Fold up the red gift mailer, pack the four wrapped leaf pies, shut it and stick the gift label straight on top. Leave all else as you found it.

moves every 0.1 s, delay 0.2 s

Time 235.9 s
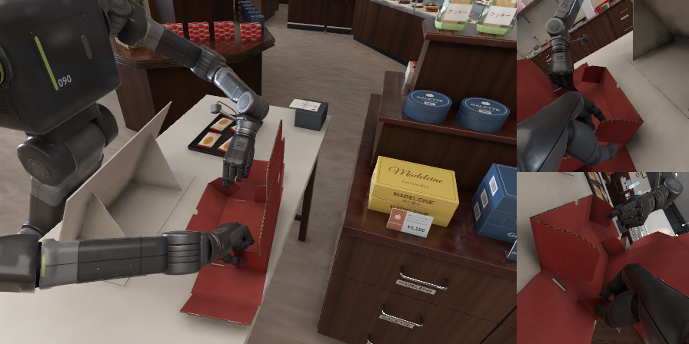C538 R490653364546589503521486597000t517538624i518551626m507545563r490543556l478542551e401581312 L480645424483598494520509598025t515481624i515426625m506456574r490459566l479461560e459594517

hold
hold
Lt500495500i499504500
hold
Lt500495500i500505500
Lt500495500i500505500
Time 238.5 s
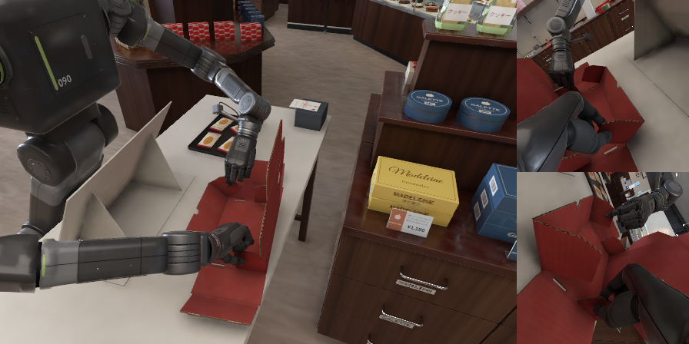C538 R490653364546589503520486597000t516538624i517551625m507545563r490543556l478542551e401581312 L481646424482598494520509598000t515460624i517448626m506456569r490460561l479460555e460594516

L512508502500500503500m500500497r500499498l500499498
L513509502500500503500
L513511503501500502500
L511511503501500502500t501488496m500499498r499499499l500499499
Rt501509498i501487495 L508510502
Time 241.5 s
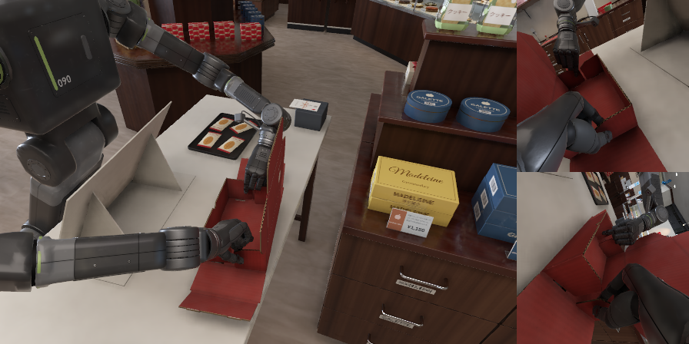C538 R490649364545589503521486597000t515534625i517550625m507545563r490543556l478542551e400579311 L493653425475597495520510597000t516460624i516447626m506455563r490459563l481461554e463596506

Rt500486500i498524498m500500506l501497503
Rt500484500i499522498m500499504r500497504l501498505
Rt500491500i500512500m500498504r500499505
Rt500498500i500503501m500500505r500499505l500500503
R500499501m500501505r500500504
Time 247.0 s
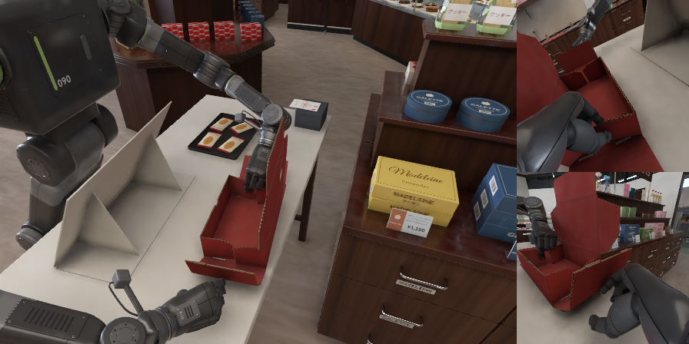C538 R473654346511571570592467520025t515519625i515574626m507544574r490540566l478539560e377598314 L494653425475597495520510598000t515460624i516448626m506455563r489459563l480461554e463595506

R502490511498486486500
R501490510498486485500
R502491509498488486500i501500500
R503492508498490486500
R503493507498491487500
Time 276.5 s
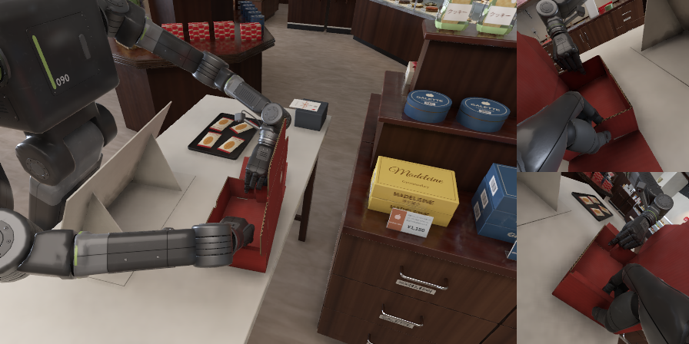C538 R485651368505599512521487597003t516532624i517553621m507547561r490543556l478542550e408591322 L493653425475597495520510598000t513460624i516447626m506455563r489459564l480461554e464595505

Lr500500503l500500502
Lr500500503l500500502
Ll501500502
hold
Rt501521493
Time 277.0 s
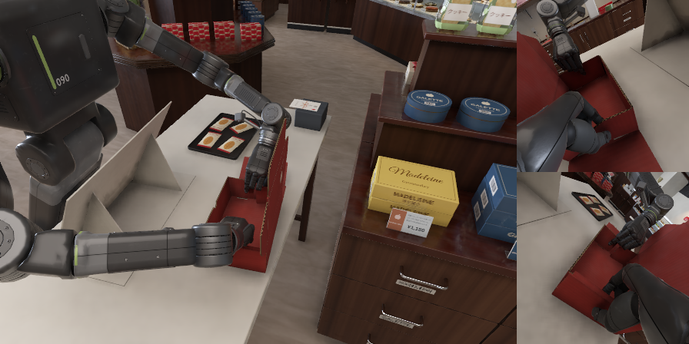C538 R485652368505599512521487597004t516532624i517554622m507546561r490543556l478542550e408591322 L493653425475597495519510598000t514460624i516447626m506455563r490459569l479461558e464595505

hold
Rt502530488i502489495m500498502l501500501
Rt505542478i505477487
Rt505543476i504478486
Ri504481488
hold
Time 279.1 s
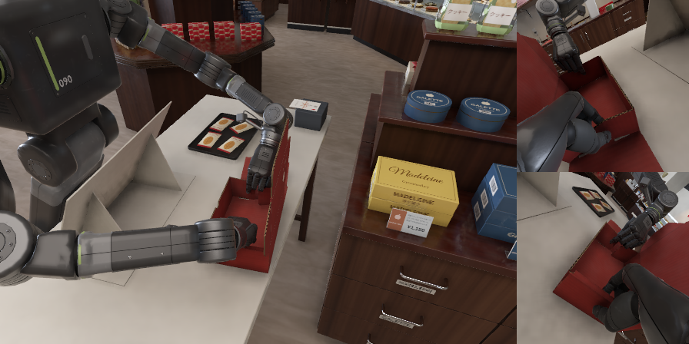C538 R486651367506600508522491597000t516535623i517552621m507547562r490543556l478542551e408590322 L495653424475597495519510598000t514460624i516447626m506455563r490460570l480461561e464595506

Rt504536482i503483490 Lr500501501l500500503
Rt503529488i502490495l500500499
Rt501521492i500497498r500501499
R497503501501500501500t501516495i500502501
Rt501513496i499504501
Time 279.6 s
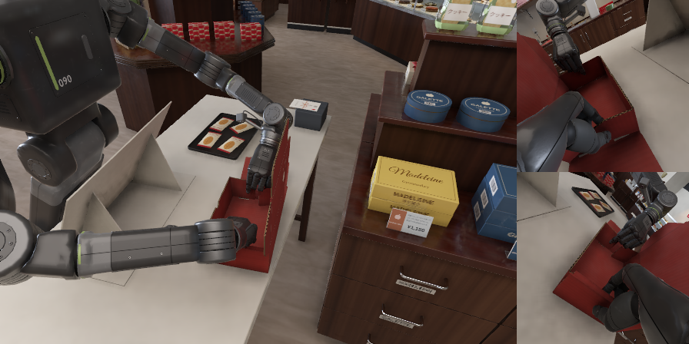C538 R486651367506599508522491597000t516534624i518553621m507547562r490543556l478542551e408590322 L495653424475597495519510598000t514460624i516447626m506455563r490461573l480462564e464594506

Rt500510497i499504501
Rt500508498
Rt500507498i499501500l500500501
Rt500507498i500501500
Rt500507498i500501501
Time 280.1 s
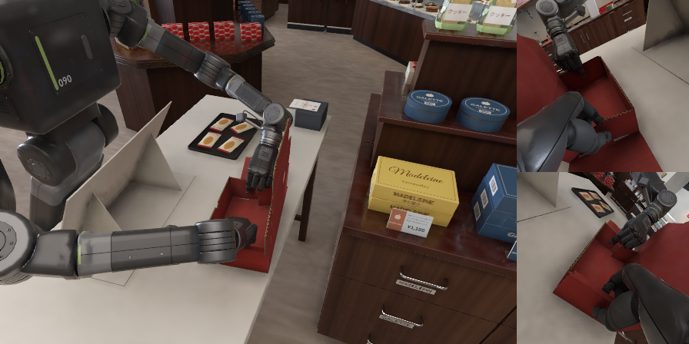C538 R486651367505599509522490597005t516533624i517559623m507546561r490544555l478542550e408590322 L495653424475597495519510598000t514460624i516447626m506455563r490461573l480461564e464594506

Rt500506498
Ri500501500r500499501
Rm500499502
Rt500506499
hold
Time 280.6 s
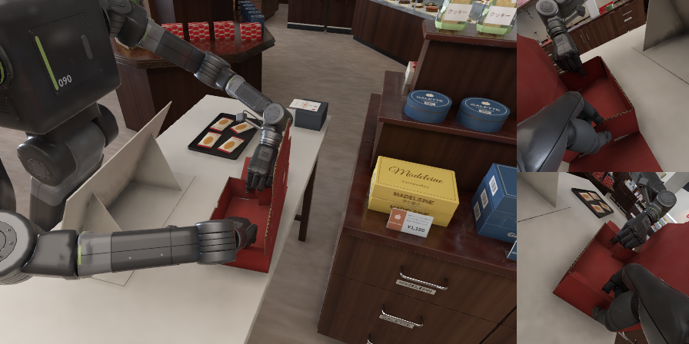C538 R486651367505599509522490597007t516532624i516562624m507546561r490543556l478542551e408590322 L495653424475597495519510598000t514460624i516447626m506455563r490461573l480461564e464594506

Rm500499503
Rl501500501
R497506501501500501500t499505498 L497503502
R496510501 L497505502
R496514501501500502500 L497507502
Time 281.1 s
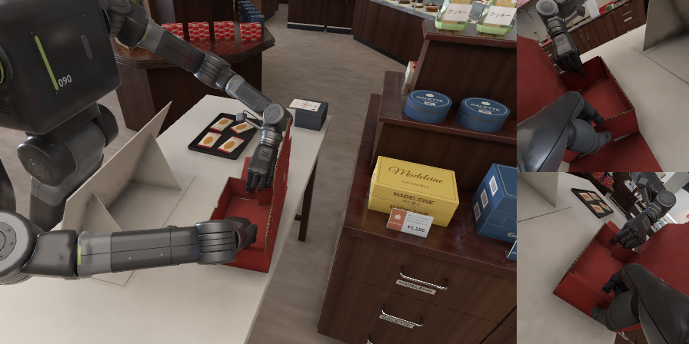C538 R486651367505599509522490597007t516532625i516563623m507545561r490543556l478542552e408590322 L495652424475597495519510598000t514460624i516447626m506455563r490461573l480461564e464594506

R496517500501500503500t500508498i500501501r499500501 L497508501
R495520499501500503500 Lr500501502l501499503
R495523499501500503500
R495523499
Lr500501501l500499503
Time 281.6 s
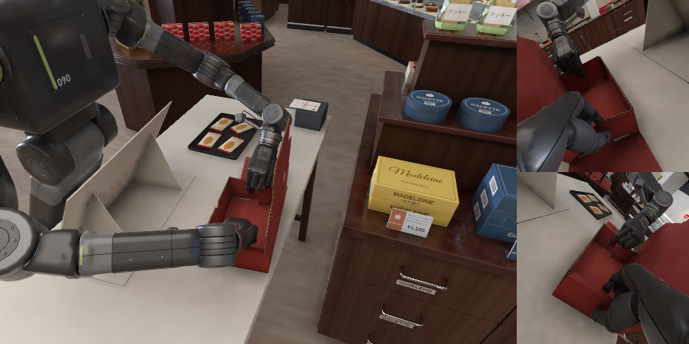C538 R486652368504599512523488597010t515530624i516565624m507545560r490543557l478542552e409591323 L494653424476597494519511598000t513460624i516447626m506455563r490461574l480461566e463595505

Lr500501501
Lr500501501l499499503
R495521497
R495520497501500503500
hold
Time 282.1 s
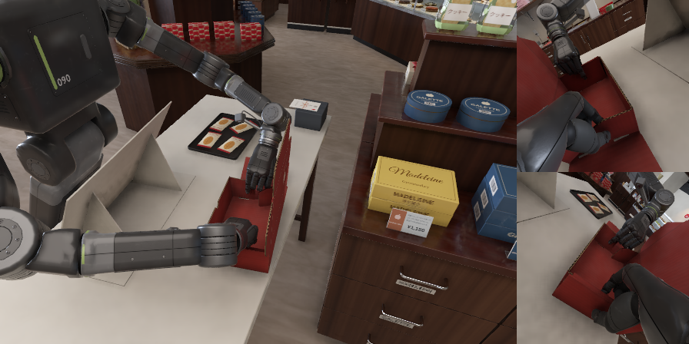C538 R486653368504599511522488597011t515529625i516564624m507545560r489543557l478542552e409591324 L494653424477597494519511597000t513460624i516447626m506455563r490463577l480460569e463595505

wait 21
Rt501513497i500498499m500499505l500499500
Rt502522494i501490497
Rt503530489i502482493
Rm500499504r500500499l501500499
Rm500499503
Rl500501499
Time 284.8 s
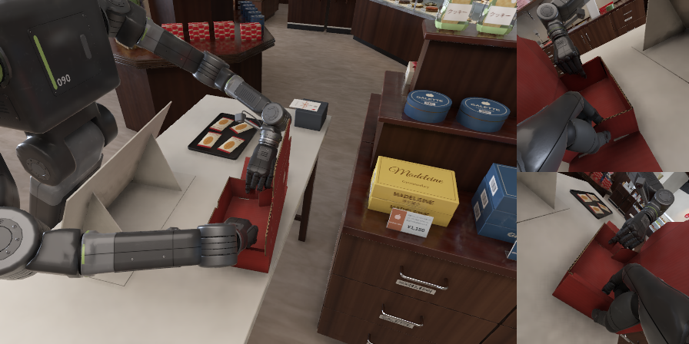C538 R486653368504599511522488597007t515530625i516559622m507546560r490543557l478541552e409591324 L494653424476597494519511598000t513460624i516447626m506455563r490463577l479460570e463595505

hold
Rr500501499
R495520497501500503500t504531488i503486495
R495519497t504532487i503485494
R495518497
R495516497501500503500
R495515498
R495513498
R495511498
R495510498
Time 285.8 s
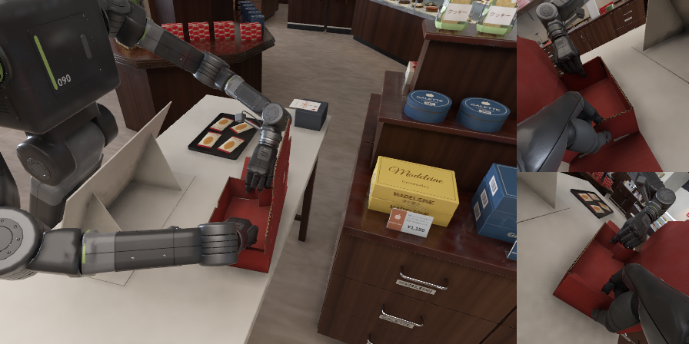C538 R486653368503599510522489597007t515530625i517559623m507546560r490543556l478542551e409591324 L494653424476597494519511597000t513460624i516447626m506455563r490463577l479460570e463595506

R495508498500500502500
R496506498
R496505499
R496505499501500502500
Lr500501502l501502500
hold
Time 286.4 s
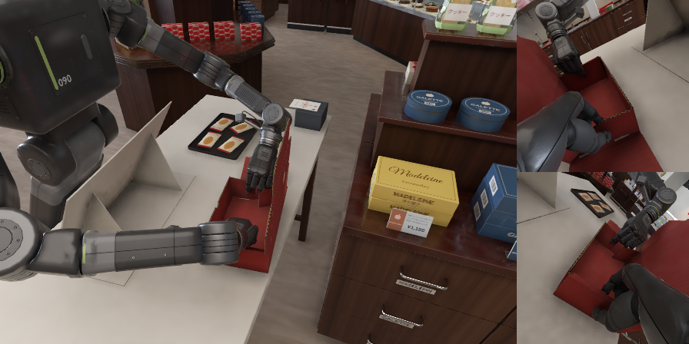C538 R486652368503600509523490597007t514531624i517560623m507546561r490543556l478542551e409591323 L495653424476597494519511597000t514460624i516447626m506455563r490463577l480460570e463595506

hold
Lr500500502l501501500
Ll501501500
R496504499501500501500t505533485i503480491m500499502 Lr500500502l501501501
R496503498503500501500t505534485
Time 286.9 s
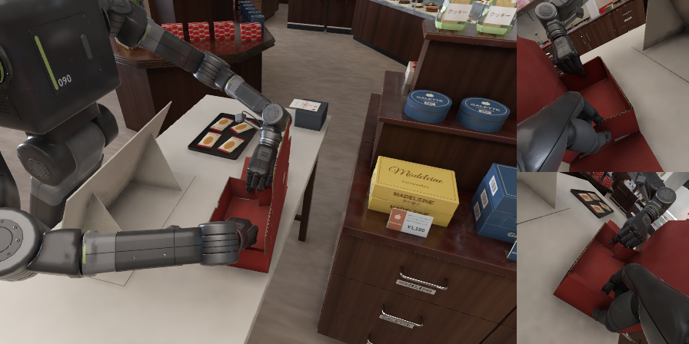C538 R486652368502600510523490597007t514531624i517560623m507546561r490543556l478542551e409591323 L495653424477597494520511597000t514460624i516447626m506455563r490464580l481462570e463595506

R496501498504500501500
R496500498505500500500 L497507503
R496498498505500500500
R496497498505500500500
R497497498504500500500
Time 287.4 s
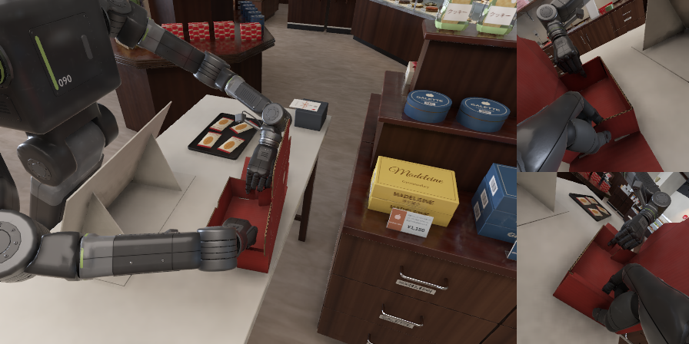C538 R486652368503599514523485596007t514531625i517559623m507547562r490543556l478542551e408592323 L495653424477597494520511597000t514460624i516447626m506455563r490464581l483463570e463595506

hold
R499498500
Ri503481491
hold
hold
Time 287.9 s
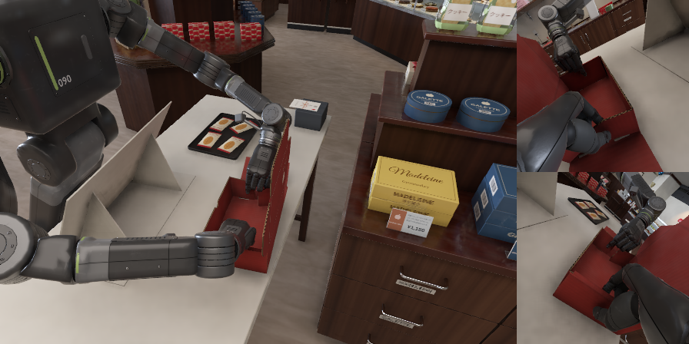C538 R485651367503598518522482596004t515533624i517558623m507547562r490543556l478542551e407592323 L494653424477597494520511597000t514460624i516447626m506455563r490464582l483463570e463595506

hold
hold
hold
hold
R499498501502500500500t505536482i503477488
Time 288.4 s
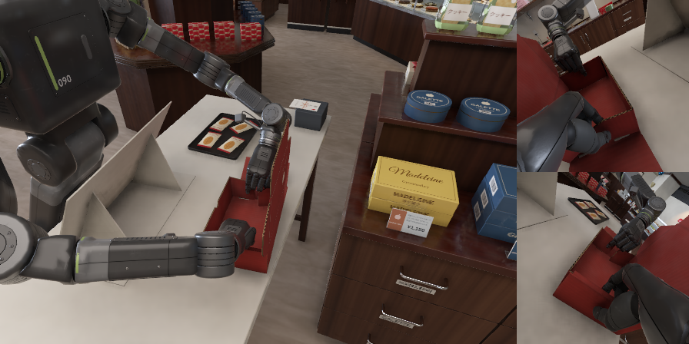C538 R485651367503598518522482596004t515533624i518558623m507547562r490543556l478542551e407592323 L494653424477597494520511597000t514460624i516447626m506455563r490464582l483463570e463595506

R499498500503500500500t506540477i504473484
R499498500504500500500t507545475i505469482
Rt507546475
R500498500503500500500
R500499500504500500500t507545474i505475484
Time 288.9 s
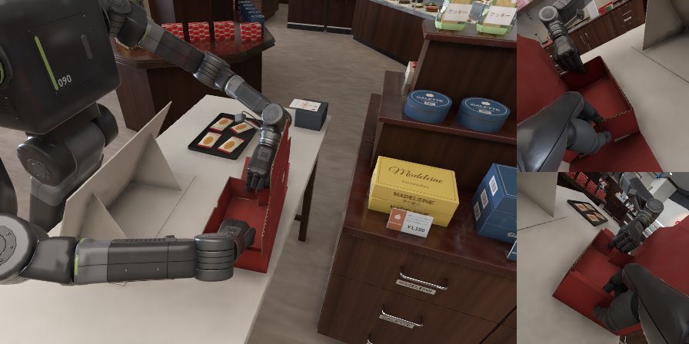C538 R485651367504598520522479595002t515534624i517555622m507547562r490543556l478542551e407593323 L494653424477597494520511597000t514460624i516447626m506455563r490464582l483463570e463595506

L497508502502500503500r500501501l499499503
hold
Lr500501501l499499503
Lr500500502l499499503
hold
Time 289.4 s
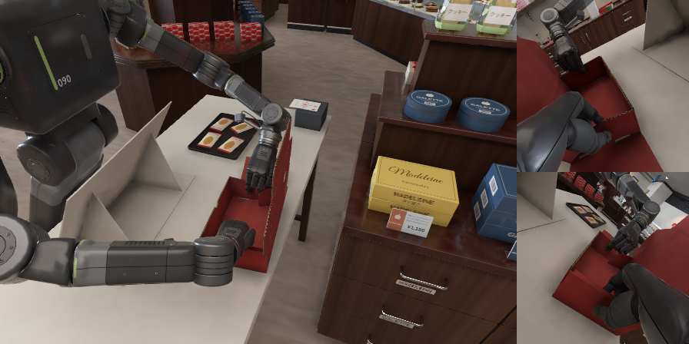C538 R485651367504597523522477595000t515536624i517554622m507547563r490543556l478542551e407593323 L494653424477597493520511597000t514460624i516448626m506455563r490465583l481462573e463595506

L497507503r500500502l500500502
hold
hold
R500501501500500500500t506540478i505476486
R500505502497500501500t505537481i504479489
R500510502496500501500t505535482i504481490
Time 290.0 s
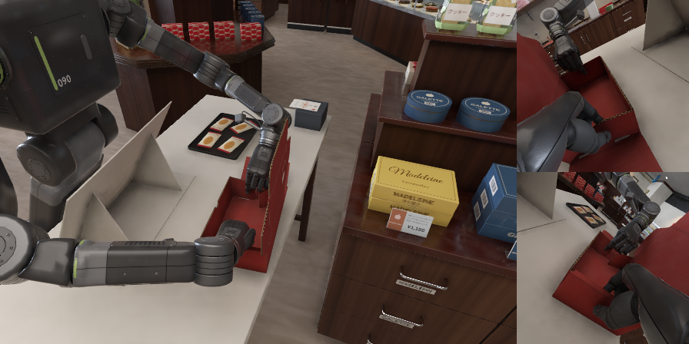C538 R485651367504597523522477595000t515536624i517554622m507547563r490543556l478542551e407593323 L494653424477597494520511597000t513460624i516447626m506455563r490465585l481461576e463595506

R499514501495500501500t504534484i503483491e504499502
R499517501495500502500t504532485
R499521501495500503500i502484492
R499522501496500503500t503531486 Lr500501501l501502500
R498522500t502530487i500485493
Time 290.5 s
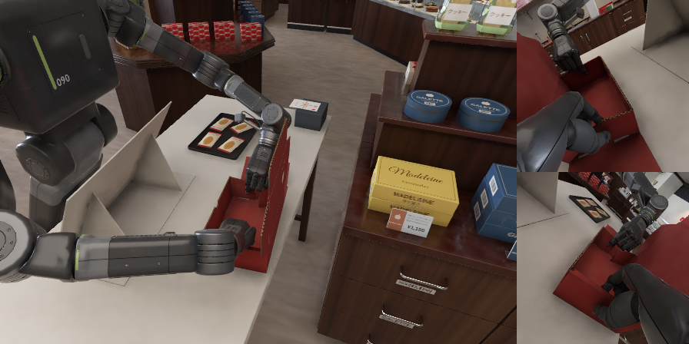C538 R485652367504599515522485596000t516536624i520554622m507546561r490543556l478542551e408591323 L494653424476597494520511597000t513459624i516447626m506455563r490465585l481462576e463595505

Lr500500502
Rt502529487 Ll500501501
Ri502486493 Li502513495r500500502
R498519500499500502500t504540478i505475485 L499507501t502495499i501506498r500501500
R498516500t505542476i506473484 L499506500t500501500i500501500r500500499l500500499
R498514501499500502500t505543475i506472483 L499505499i500499500
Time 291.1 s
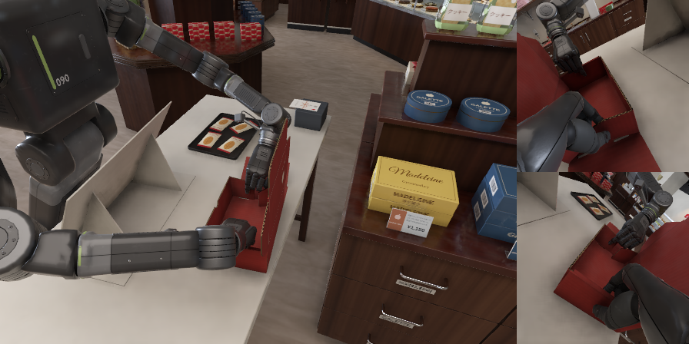C538 R485652367503599512522488597000t516536624i517555622m507546561r490543556l478542551e409591323 L494653424476597494519511597000t512459624i516447626m506455563r490465588l483464576e463595505

L499503498t500502500i500499500
R499514501500500502500 L499497498t500502500i500498500
L500488499t500503500i499493500m500500501r500500497l500500499
L502476501t502509500i498486499m500501505r500500491l498499491
L503467502t503514499i498480498m500502507r500497486
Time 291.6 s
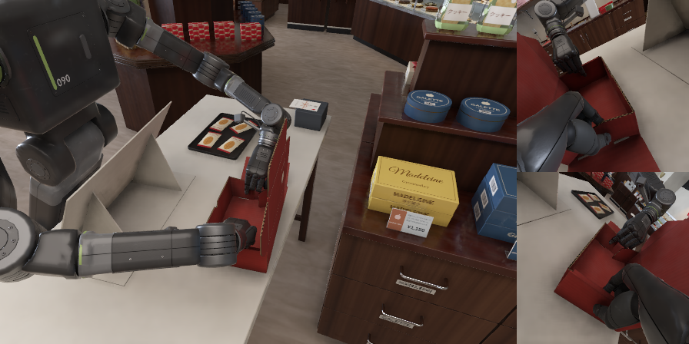C538 R485652367502599510522490597000t516537624i517555622m507546561r490543556l478542551e409590323 L493652423476597495519510598000t512463624i517447626m506455563r490465587l483464575e464595505

L503464503t502516500i499480499m500502505r500496486l498499492
L503463504t501510500i500490500m500500505l499498494
L502473504m500499504r500499496l499500497
L502487501m500499504r500498496l500500498
Ll500500498
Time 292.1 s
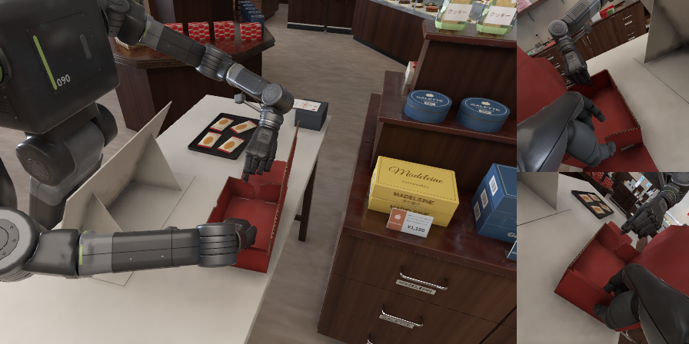C538 R485652367502599510522490597000t516537624i517555622m507546561r490543556l478542551e409590323 L494636425475597495519510598024t515480624i515425626m506457570r490462570l480462563e466589509

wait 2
Ll500499499
hold
L503501500
hold
L502501500
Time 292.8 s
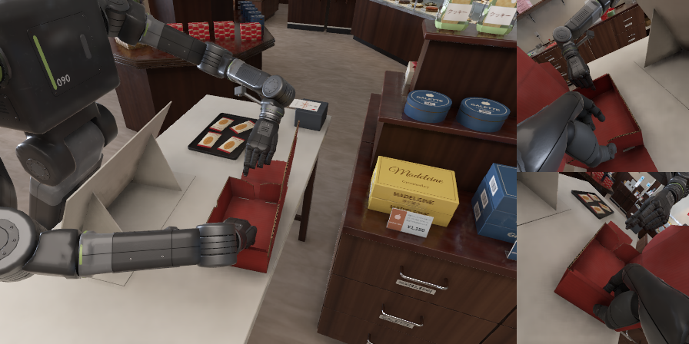C538 R485652367502599510522490597000t516537624i517555622m507546561r490543556l478542551e409590323 L494633425475597495519510598025t515481624i515425625m506457574r490460566l479461560e466588510

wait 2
L503504511498493503500
L504508523496486505500e486502529
L504510529495482506500
L505509528495482506500
L506508526495483506500
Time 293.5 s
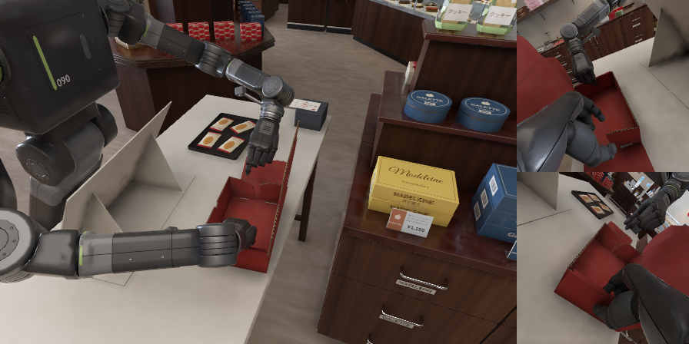C538 R485652367502599510522490597000t516537624i517555622m507546561r490543556l478542551e409590323 L495635429472596490509513599025t515481624i515425625m506457574r490460566l479461560e464589515

L506508526495483506500
R498514500 L505508527495483506500
L505508527495482506500
L505509527495482506500
L505509527495483506500
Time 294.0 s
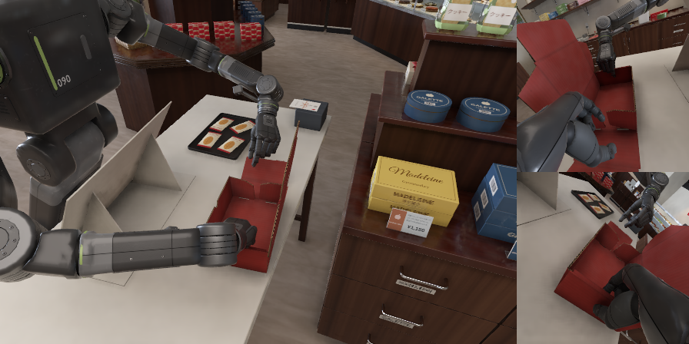C538 R485652367502599510522490597000t516537624i517555622m507546561r490543556l478542551e409590323 L497639443468591472476521595025t515481624i515425625m506457574r490460566l479461560e453590530

L505509526495483506500
L506509525495483505500
L506509525495483505500
L505509525495483506500e483495514
L505510526496482506500
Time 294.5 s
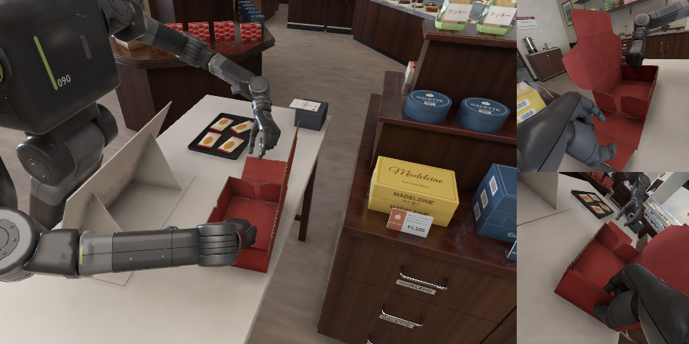C538 R485652367502599510522490597000t516537624i517555622m507546561r490543556l478542551e409590323 L500643457471584454445525580025t515481624i515425625m506457574r490460566l479461560e442589541

L505510527496483506500
L504509526495483506500
L504510524495483506500
L502517512496487506500
L501524500498491507500
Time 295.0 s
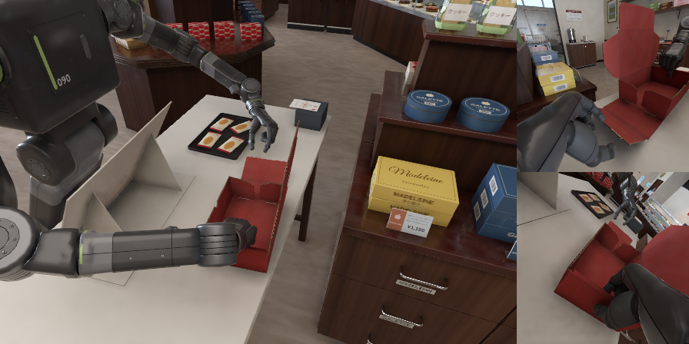C538 R485652367502599510523490597000t516537624i517555622m507546561r490543556l478542551e409590323 L503647471480576439420524556025t515481624i515425625m506457574r490460566l479461560e432588548

L500526494498493507500
L499525491498493507500
L495518480498495507500
L493508468498497505500
L493503464498499502500e505506493
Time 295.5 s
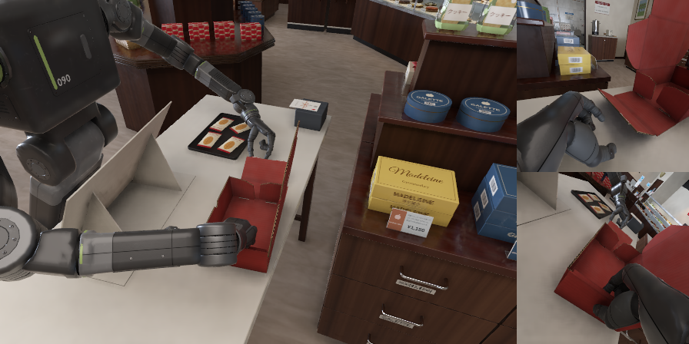C538 R485652367502599510523490597000t516537624i517555622m507546561r490543556l478542551e409590323 L502659472483570431409516539025t515481624i515425625m506457574r490460566l479461560e428594545

L494502467499500499500e506505493
L495500471499502497500
L494497474499505495500t499500500
L495493476500508492500
L497489478500510489500
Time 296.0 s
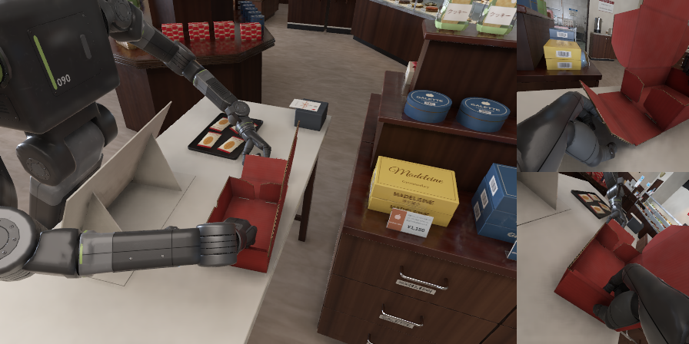C538 R485652367502599510523490597000t516537624i517555622m507546561r490543556l478542551e409590323 L498661456482568429408515537025t516481624i515425625m506457574r490460566l479461560e430598541

L497489482499511489500
L497491486499510490500
L498495493499507494500
L499498496
hold
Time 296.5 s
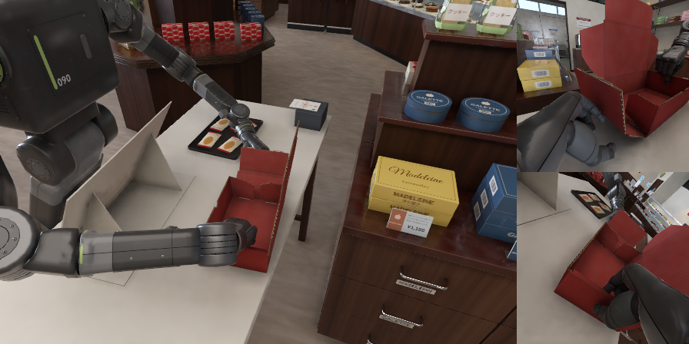C538 R485652367502599510523490597000t516537624i517555622m507546561r490543556l478542551e409590323 L496656447483570431419530550025t515481624i515426625m506457574r490460566l479461560e430602538

Li501500500
hold
hold
L500497495500504496500
L499494492500508492500
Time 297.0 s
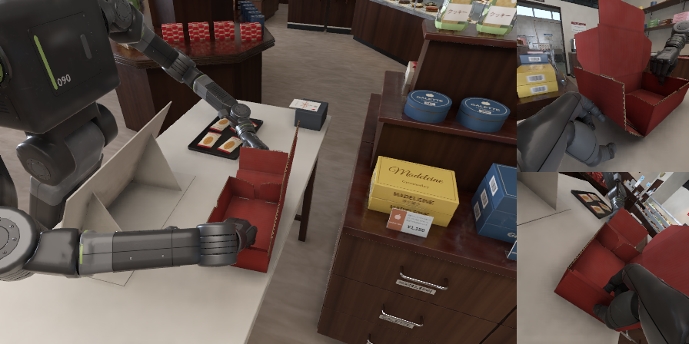C538 R485652367502599510523490597000t516537624i517555622m507546561r490543556l478542551e409590323 L495656447482570430421532552025t515481624i515425625m506456574r490460566l479461560e430602537

L499493492499510490500
L500493494498510491500
L500494494498510491500
L501493494498510491500
L500494493498510491500
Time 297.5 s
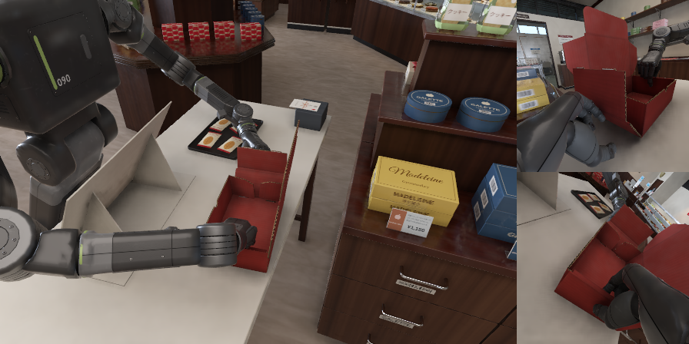C538 R485652367502599510523490597000t516537624i517555622m507546560r490543556l478542551e409590323 L495653444483571431433543561025t515481624i515426625m506456574r490460566l479461560e430605534

L500494493498510491500
L501493493497510490500e508503491
L502493493496511490500e509503490
L502494493495511490500e510504488
L503494492495511490500
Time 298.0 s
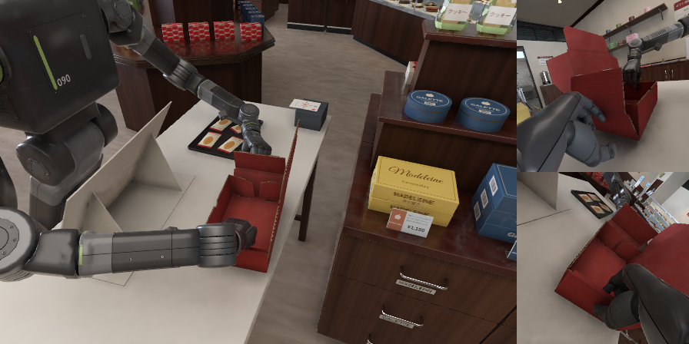C538 R485652367502599510523490597000t516537624i517555622m507546560r490543556l478542551e409590323 L494649441483571431453555569024t515481624i515427625m506456574r490460566l479461560e433607530

L503493492496511489500
L503494491496511489500i499498500
L505495489495511489500i499497500
L506495486494511489500
L506495484494512488500
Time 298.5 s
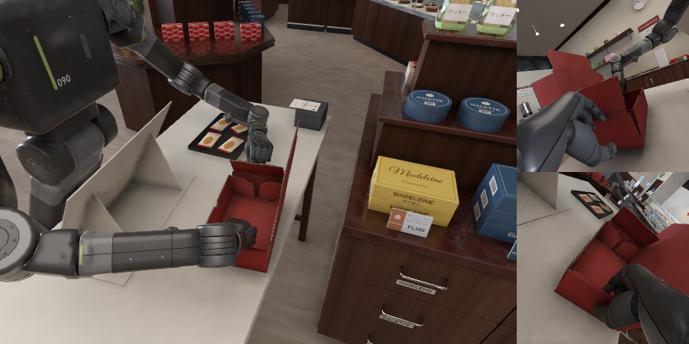C538 R485652367502599510523490597000t516537624i517555622m507546560r490543556l478542551e409590323 L495646437482568429480568570024t515481624i515427625m506456574r490460566l479461560e438609523

L506497483495512488500i500497501
L506500480497510490500
L505502478500508491500
L503502483507505493500
L501502491515501495500i500501500
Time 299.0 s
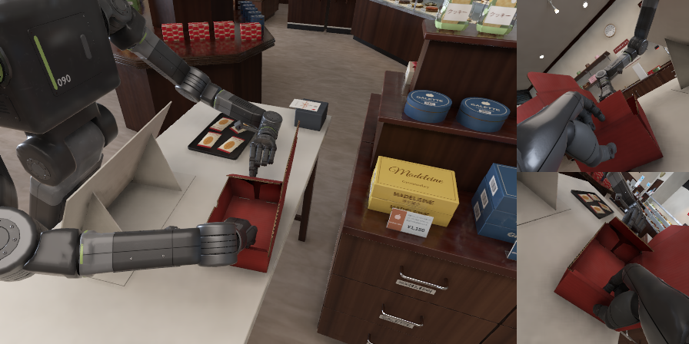C538 R485652367502599510522490597000t516537624i517555622m507546561r490543556l478542551e409590323 L497643429481564426509577564026t515481624i515424626m506456574r490460566l479461560e447610510

L500501495519499496500
L500500494520500496500e509485515
L500500493520500496500i500501500
L500501494519500496500i500502500
L500503494518500496500
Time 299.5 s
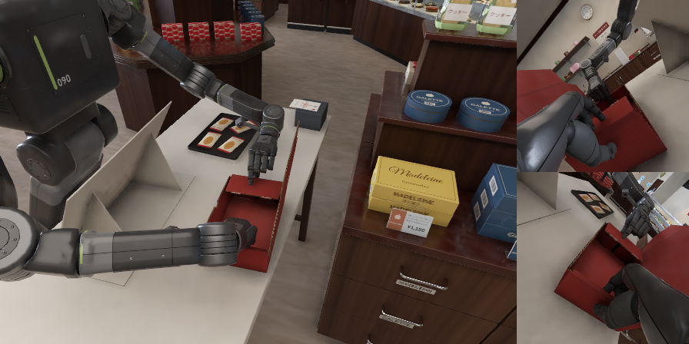C538 R485652367502599510523490597000t516537624i517555622m507546561r490543556l478542551e409590323 L497644424486582444520558579026t515481624i515424626m506456574r490460566l479461560e452605511

L500506495518500496500
L500507495518500496500
L500507496517500496500i500501499
L500507495517500496500
L500507496516500496500
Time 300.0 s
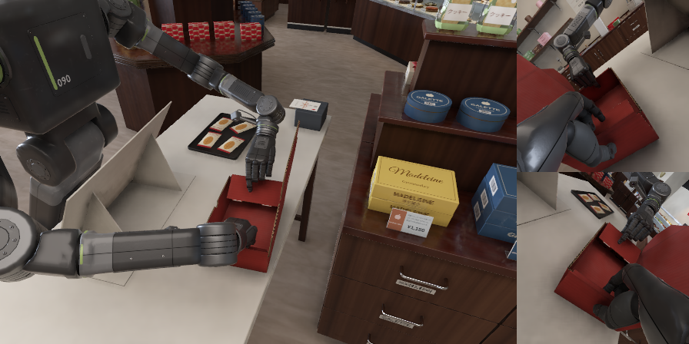C538 R485652367502599510522490597000t516537624i517555622m507546561r490543556l478542551e409590323 L497647422493596475523526594025t515481624i515425626m506456574r490460566l479461560e458598512

L501504497510500498500
Lt500498500
Lt501492499i501506500m500500499r500500498l500500499
Lm500500497r500500497l500500498
Lr500500497l500500497
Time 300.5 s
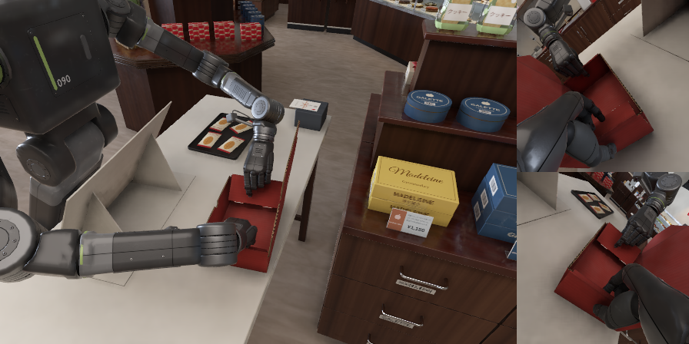C538 R485652367502599510522490597000t516537624i517555622m507546561r490543556l478542551e409590323 L497649421498600495524505597025t515481624i515426625m506456574r490460566l479461560e463595508

Lt500492499i500507499m500500497r500500497
Lt500491499i500508499m500500497r500500497l501499498
Lt500493499i500505499m500500497r500500497l501499498
Lt500495500i500501500m500500497r500499498l500499498
Lt500497500i500499500
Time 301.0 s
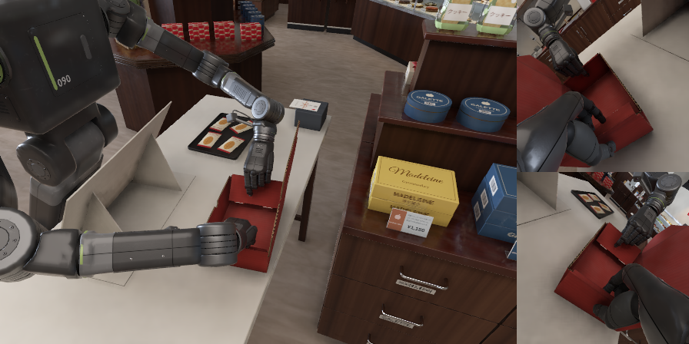C538 R485652367502599510522490597000t516537624i517555622m507546561r490543556l478542551e409590323 L497649422498600495524505597019t515478624i515430625m506456570r490460562l479460556e463595508

L501501500t501488497i501508498m500499500
L502502502499500500500t501484496i501512497m500500501r500499501
L503503504498500500500t502482496i502514497
L504503504497500501500t501483496i502512497
L504505503t501484496i502511497
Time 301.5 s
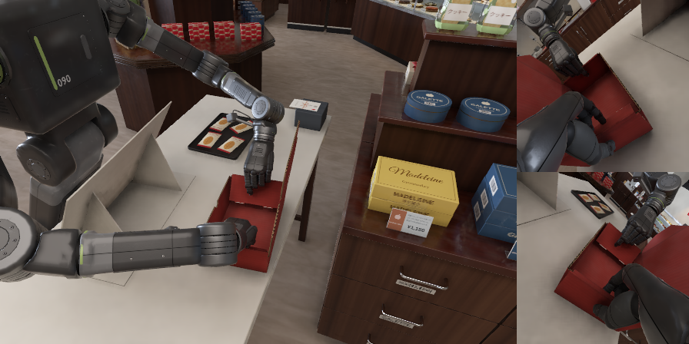C538 R485652367502599510522490597000t516537624i517555622m507546561r490543556l478542551e409590323 L497649422498600495524505597015t515475624i516434624m506456568r490459560l478459554e462595509

L502508501t500484496i501511497
L502513501499500500500i501513496
L502517502t500483495i501513496r500500499
L502521503t501481494i502514495m500500501
L502525504500499501500t501480493i502514495m500501501
